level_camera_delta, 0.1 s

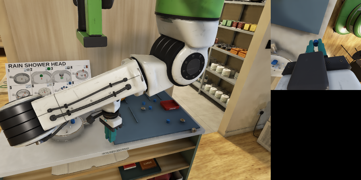R -72 564 597, 0 100 0, 70 0 -71, 18. Base. Camera 1463, 3 47 88, 100 -7 0

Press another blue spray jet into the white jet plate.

R470466510500497500491 B500500500
